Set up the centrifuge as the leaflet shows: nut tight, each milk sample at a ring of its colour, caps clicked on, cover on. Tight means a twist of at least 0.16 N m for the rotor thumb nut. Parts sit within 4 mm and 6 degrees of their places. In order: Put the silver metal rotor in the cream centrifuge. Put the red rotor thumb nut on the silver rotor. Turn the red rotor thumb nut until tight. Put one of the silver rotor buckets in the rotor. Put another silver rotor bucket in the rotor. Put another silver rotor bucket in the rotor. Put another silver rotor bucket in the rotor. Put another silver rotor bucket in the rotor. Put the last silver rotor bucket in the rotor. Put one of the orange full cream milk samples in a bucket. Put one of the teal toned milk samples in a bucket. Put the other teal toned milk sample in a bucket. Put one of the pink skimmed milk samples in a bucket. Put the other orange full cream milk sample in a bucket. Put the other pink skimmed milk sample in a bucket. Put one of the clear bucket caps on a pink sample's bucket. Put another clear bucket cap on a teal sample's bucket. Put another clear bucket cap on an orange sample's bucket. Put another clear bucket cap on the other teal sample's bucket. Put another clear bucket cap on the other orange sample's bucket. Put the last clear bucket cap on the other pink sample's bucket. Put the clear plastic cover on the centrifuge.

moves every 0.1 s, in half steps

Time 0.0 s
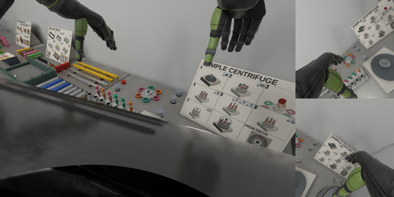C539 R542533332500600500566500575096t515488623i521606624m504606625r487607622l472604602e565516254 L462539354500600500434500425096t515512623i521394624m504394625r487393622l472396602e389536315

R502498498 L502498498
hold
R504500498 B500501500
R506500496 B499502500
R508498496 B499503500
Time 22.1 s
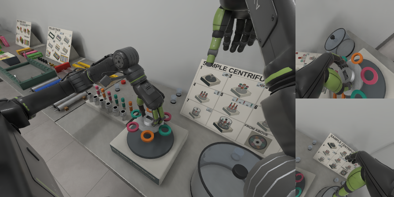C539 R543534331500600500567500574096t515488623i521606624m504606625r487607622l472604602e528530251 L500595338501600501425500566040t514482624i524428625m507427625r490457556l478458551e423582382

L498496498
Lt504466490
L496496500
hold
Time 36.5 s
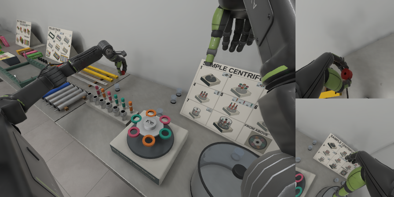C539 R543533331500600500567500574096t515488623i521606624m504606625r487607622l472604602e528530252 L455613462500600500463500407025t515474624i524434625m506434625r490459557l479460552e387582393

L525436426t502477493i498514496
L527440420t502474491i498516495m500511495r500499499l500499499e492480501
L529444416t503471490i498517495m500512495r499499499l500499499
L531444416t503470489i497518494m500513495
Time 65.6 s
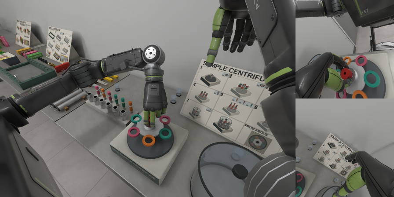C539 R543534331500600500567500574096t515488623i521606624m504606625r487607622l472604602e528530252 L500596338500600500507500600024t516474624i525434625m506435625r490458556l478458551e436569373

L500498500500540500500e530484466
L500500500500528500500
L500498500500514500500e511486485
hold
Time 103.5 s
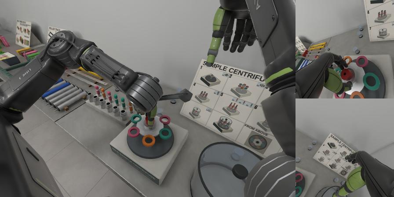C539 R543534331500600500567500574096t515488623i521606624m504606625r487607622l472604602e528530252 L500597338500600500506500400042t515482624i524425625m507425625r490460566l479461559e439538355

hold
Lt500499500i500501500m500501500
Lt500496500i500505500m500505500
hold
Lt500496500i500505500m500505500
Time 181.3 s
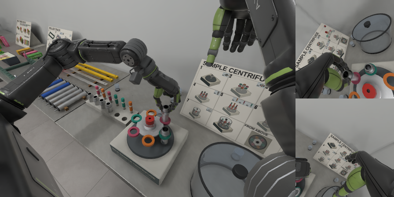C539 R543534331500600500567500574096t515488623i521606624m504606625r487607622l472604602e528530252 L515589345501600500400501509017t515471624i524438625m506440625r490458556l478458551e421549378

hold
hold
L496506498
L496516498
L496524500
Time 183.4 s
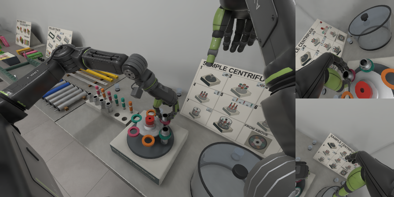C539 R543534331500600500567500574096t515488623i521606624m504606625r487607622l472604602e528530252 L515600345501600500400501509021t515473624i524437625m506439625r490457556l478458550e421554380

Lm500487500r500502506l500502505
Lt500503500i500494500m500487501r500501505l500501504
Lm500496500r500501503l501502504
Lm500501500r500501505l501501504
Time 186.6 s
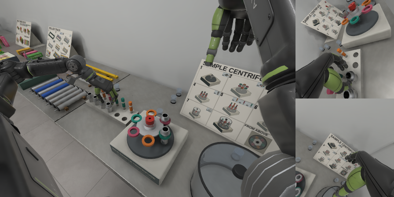C539 R543533331500600500567500574096t515488623i521606624m504606625r487607622l472604602e528530252 L447615387500600500400500509036t515479624i524428625m506427625r490460566l479461560e348572386

L500522498
L500516498
L500506498
hold
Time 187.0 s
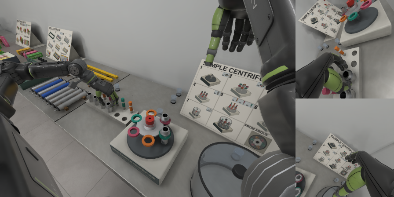C539 R543533331500600500567500574096t515488623i521606624m504606625r487607622l472604602e528530252 L447619387500600500400500509036t515479624i524428625m506427625r490460566l479461560e348573386

hold
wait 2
L502498496
hold
L502498498
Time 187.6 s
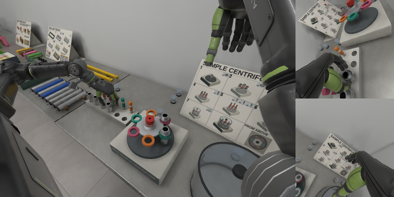C539 R543533331500600500567500574096t515488623i521606624m504606625r487607622l472604602e528530252 L447619387500600500400500509036t515479624i524428625m506427625r490460566l479461560e348573386

hold
hold
Lt500495500i500505500m500505500
hold
hold
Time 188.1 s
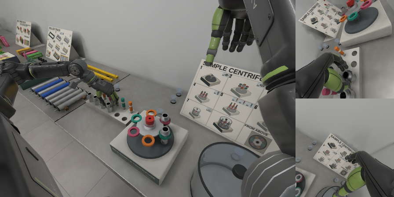C539 R543533331500600500567500574096t515488623i521606624m504606625r487607622l472604602e528530252 L447619387500600500400500509030t515476624i524431625m506431625r490460566l479461560e348573386

Lt500496500i500505500m500505500
Lt500496500
Lt500496500i500505500m500505500
Lt500496500i500505500m500505500
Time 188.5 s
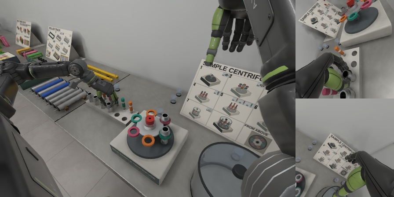C539 R543533331500600500567500574096t515488623i521606624m504606625r487607622l472604602e528530252 L447619387500600500400500509021t515472624i524436625m506436625r490460566l479461560e348573386

Lt500501500i500501500m500505500
Lt501495499i500501500m500501500
Lt501487496i499504498m500503498r500500498l500500498
Lt502479493i499508497m500506496r500500497l501500497
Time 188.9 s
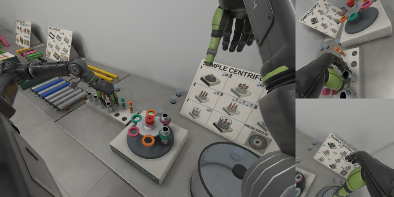C539 R543533331500600500567500574096t515488623i521606624m504606625r487607622l472604602e528530252 L447619387500600500400500509019t515472624i524437626m506437625r490460565l479461559e348573386

Lt501482495
Li498510497m499508497r500500497l501499497
Lr500500497
Lt502483495l500500498
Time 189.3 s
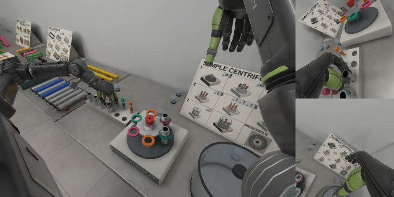C539 R543533331500600500567500574096t515488623i521606624m504606625r487607622l472604602e528530252 L447619387500600500400500509017t515470624i524437625m506438625r490460561l479460555e348573386

Lm500508497r500500497l500500498
Lt502482494l500500498
L500496498i499510497r500499497l500499498
L498486498t502481494l500499498
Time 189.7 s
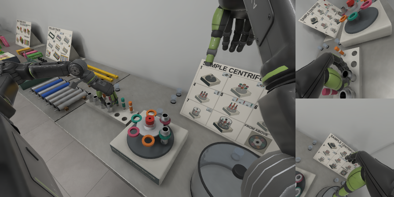C539 R543533331500600500567500574096t515488623i521606624m504606625r487607622l472604602e528530252 L447619387500600500400500509017t515470624i524437625m506438625r490460558l479460553e348573386

L498476496m500509496
L498470498r499499499l500499499
L500466498
L502462498
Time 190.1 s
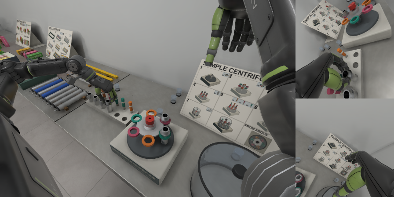C539 R543533331500600500567500574096t515488623i521606624m504606625r487607622l472604602e528530252 L447614387500600500400500509017t515469624i524438625m506438625r490458557l479459552e348572386

L502458498r500499499l500500499
L500448498
L498436498
L498420498e514472503
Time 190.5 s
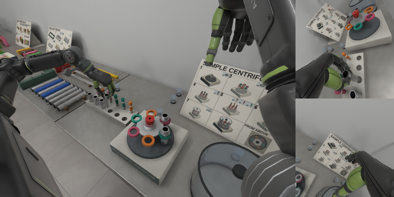C539 R543534331500600500567500574096t515488623i521606624m504606625r487607622l472604602e528530252 L447603387500600500400500509017t515469624i524438625m506438625r490458556l478458551e349569386

L502408496
L507400488
L516404475
L531420456e547454507
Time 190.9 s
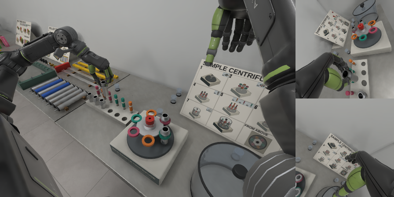C539 R543534331500600500567500574096t515488623i521606624m504606625r487607622l472604602e528530251 L448583385501600500400501509017t515469624i524438625m506438625r490458556l478459551e354562388

L546442437
L555464424
L561482420
L563492420e568464502
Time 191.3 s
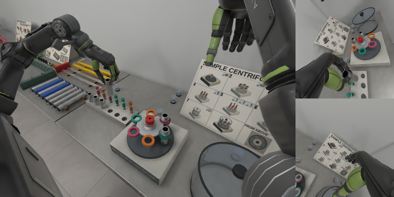C539 R543533331500600500567500574096t515488623i521606624m504606625r487607622l472604602e528530252 L458575372500600500400500509017t515469624i524438625m506438625r490458556l478459551e367554389

L563496422
L563500422
L563502420
L561502418e579464485
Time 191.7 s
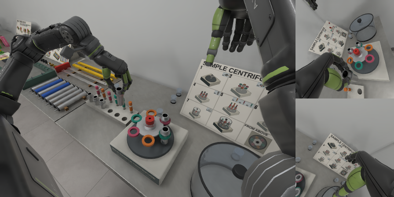C539 R543533331500600500567500574096t515488623i521606624m504606625r487607622l472604602e528530252 L474575354500600500400500509016t515469624i524438625m506438625r490458556l478459551e384546388

L559500418
L559498418
L559498418
L559498420e580470459
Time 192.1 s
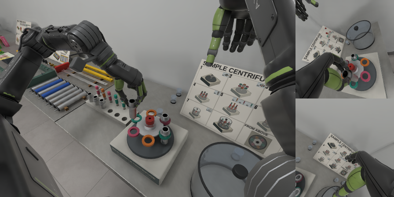C539 R543534331500600500567500574096t515488623i521606624m504606625r487607622l472604602e528530251 L487575336500600500400500509016t515469624i524438625m506438625r490458556l478459551e401539383

L557500424
L546506435
L535514452
L518524475
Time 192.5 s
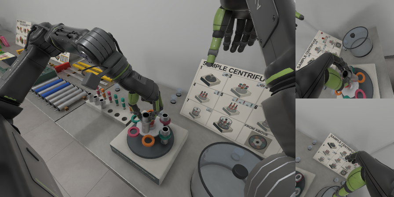C539 R543534331500600500567500574096t515488623i521606624m504606625r487607622l472604602e528530252 L498577322500600500400500509016t515469624i524438625m506438625r490458556l478459551e415536374

L504528494
L496526500
L496518502
L496516500e500502502
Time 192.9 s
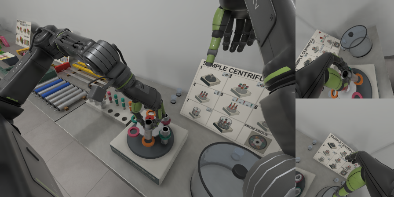C539 R543534331500600500567500574096t515488623i521606624m504606625r487607622l472604602e528530252 L499583322500600500400500509016t515469624i524438625m506438625r490458556l478459551e417538375

L498514500
hold
hold
L496498500
hold
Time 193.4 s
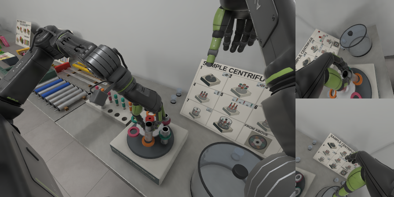C539 R543534331500600500567500574096t515488623i521606624m504606625r487607622l472604602e528530252 L499585322500600500400500509016t515469624i524438625m506438625r490458556l478459551e417538375

hold
hold
L496498500
L494498500
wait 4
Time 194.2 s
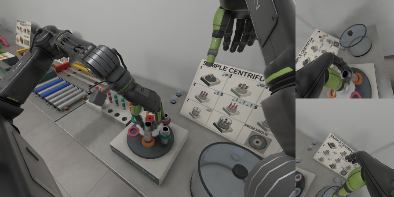C539 R543534331500600500567500574096t515488623i521606624m504606625r487607622l472604602e528530252 L499585322500600500400500509016t515469624i524438625m506438625r490458556l478459551e417538375

L496498498500500498500
hold
L494498498500500498500
L496498498500500496500
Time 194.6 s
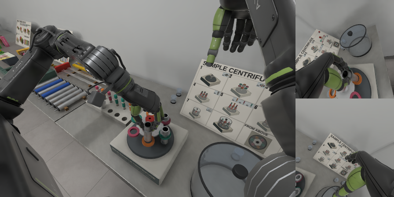C539 R543534331500600500567500574096t515488623i521606624m504606625r487607622l472604602e528530252 L498585321502600500400502509016t515469624i524438625m506438625r490458556l478459551e416538376

L496500498t501482494i497510497r500499500
L496504500498500498500
L496506500
L496508500
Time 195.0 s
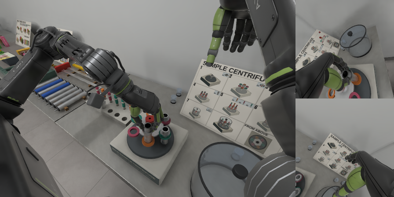C539 R543534331500600500567500574096t515488623i521606624m504606625r487607622l472604602e528530252 L498587321503600499400503509017t515469624i523438625m506438625r490457556l478459551e416539376

L496508500
L496506500
L496506500
hold
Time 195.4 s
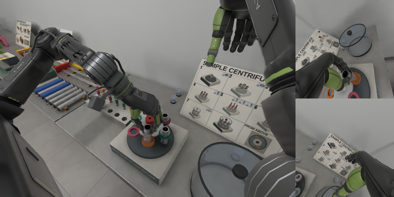C539 R543534331500600500567500574096t515488623i521606624m504606625r487607622l472604602e528530252 L498589321503600499400503509017t515469624i523438625m506438625r490457556l478459551e416540377

hold
hold
L496506498
L496516498
L498524498
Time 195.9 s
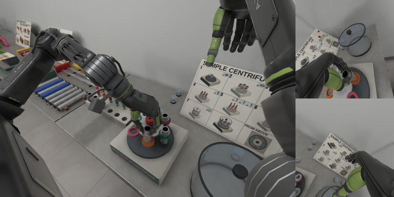C539 R543534331500600500567500574096t515488623i521606624m504606625r487607622l472604602e528530252 L498590321503600499400503509017t515469624i523438625m506438625r490457556l478459551e416541377

L498526498
L496526500
L496524500
L496520500e502504500
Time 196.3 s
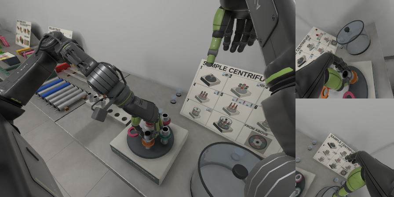C539 R543534331500600500567500574096t515488623i521606624m504606625r487607622l472604602e528530252 L498596321503600499400503509017t515469624i523438625m506438625r490457556l478459551e417543378

L498514500
L498510500t500482494
L498506500
L498504500
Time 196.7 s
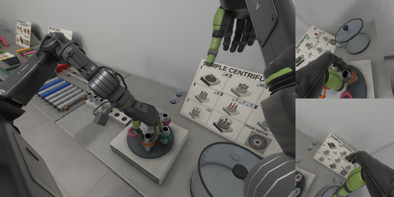C539 R543534331500600500567500574096t515488623i521606624m504606625r487607622l472604602e528530252 L498599321503600499400503509017t514469624i523438625m506438625r490457556l478459551e418544378

hold
hold
Lt501486496i499508497m500507497
Lt500495499i500503499m500502499
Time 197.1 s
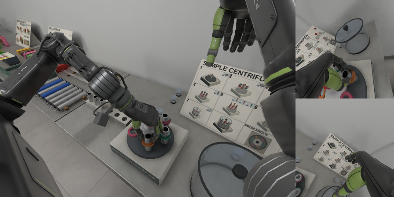C539 R543534331500600500567500574096t515488623i521606624m504606625r487607622l472604602e528530252 L498600321503600499400503509017t514470624i524438625m506438625r490457556l478459551e418544378

Lt500501500i500499500m500499500
Lt500503500i499496500m500497500
Lt500505500i499495500m500495500
L498500498t501508500i500491500m500490500r500502503l500501503
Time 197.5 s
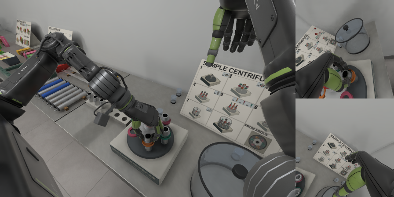C539 R543534331500600500567500574096t515488623i521606624m504606625r487607622l472604602e528530252 L498600321503600499400503509025t514474624i523434625m506434624r490457556l478459551e418544378

Lt501506500m501490501r500501503
Li500496500m501492501r500502507l501502506
Li500499500m500499500r500500504l501501503
Lr500501503l500500502
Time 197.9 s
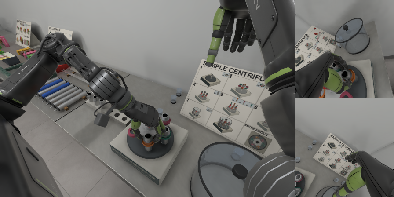C539 R543534331500600500567500574096t515488623i521606624m504606625r487607622l472604602e528530252 L498600321503600499400503509037t515479624i523428625m506426625r490459562l479461556e418544378

Lm500502500r500500502l500500502
hold
L496494500r500500502
L496484500r500500502l500500502
L496472502
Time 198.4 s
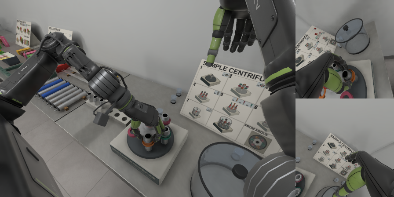C539 R543534331500600500567500574096t515488623i521606624m504606625r487607622l472604602e528530252 L498599321503600499400503509036t515479624i523428625m506428625r490459564l479461558e418544378

L498456502r500501501
L494446504
L475452524
L457464549
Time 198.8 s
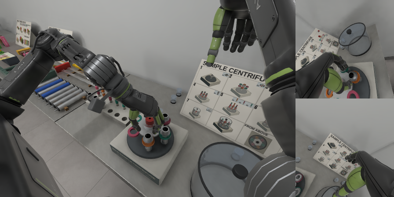C539 R543534331500600500567500574096t515488623i521606624m504606625r487607622l472604602e528530252 L496589323503600499400503509036t515479624i523428625m506428625r490460566l478461559e414541378

L440480568e422508535
L433492574500500502500
L433496574
L435498574
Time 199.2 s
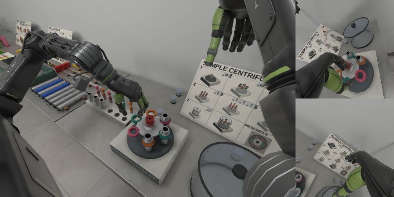C539 R543534331500600500567500574096t515488623i521606624m504606625r487607622l472604602e528530252 L483587339503600499400503509036t515479624i523428625m506428625r490460566l478461559e396544386

L435498576e409528522
L435498576
L435498576502500502500
L435498576
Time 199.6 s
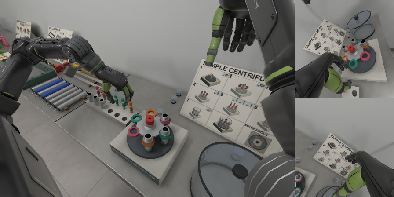C539 R543534331500600500567500574096t515488623i521606624m504606625r487607622l472604602e528530251 L470587355502600499400502509036t515479624i523428625m506428625r490460566l478461559e376551390

L435498574
L435498576500500502500
L435496576e431526486
L435496578
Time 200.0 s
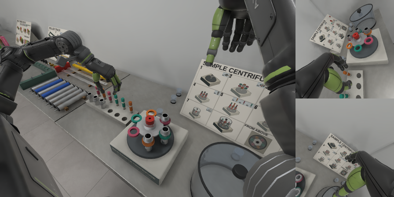C539 R543534331500600500567500574096t515488623i521606624m504606625r487607622l472604602e528530252 L455587372502600499400502509036t515479624i523428625m506428625r490460566l478461559e359558388

L435496576500500502500
L433502576
L436520570
L444542562502500502500
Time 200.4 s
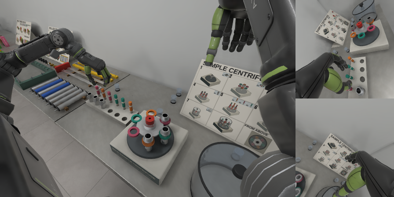C539 R543533331500600500567500574096t515488623i521606624m504606625r487607622l472604602e528530252 L441588389501600499400501509036t515479624i523428625m506428625r490460566l478461559e347565384

L462568538
L479584519
L492582504e483516491
L498572500
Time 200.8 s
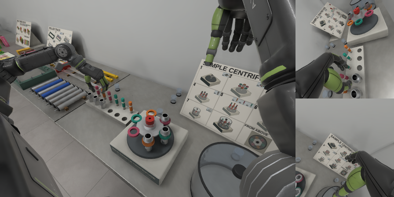C539 R543533331500600500567500574096t515488623i521606624m504606625r487607622l472604602e528530252 L436605395500600500400500509036t515479624i523428625m506428625r490460566l478461559e341570382

L500556498
L500544496
L502530496
L500526498500500500500
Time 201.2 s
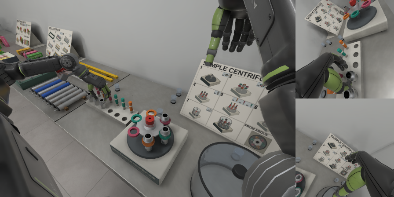C539 R543534331500600500567500574096t515488623i521606624m504606625r487607622l472604602e528530252 L436615395500600500400500509036t515479624i523428625m506428625r490460566l478461559e339572381

L500522498
L500518498
L500510498
hold
